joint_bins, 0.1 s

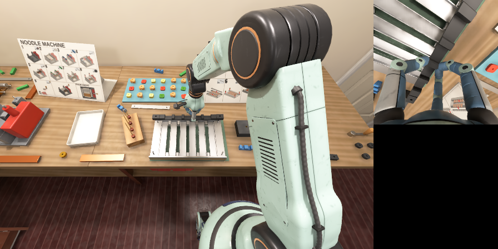R joints -19 38 98 2 41 18, 488 180 74, -3 4 -100, 100 -2 -3, 15, tips 0 -23 145, 5 11 140, -5 11 140. Torso joints 321. Base. Head 0 57. Camera 37 210 696, 54 0 -84, 0 -100 0

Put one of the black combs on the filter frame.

128 128 128 129 127 127 27 128 128 128 128 128 128 128 128 128 128 128 128 128 128 128
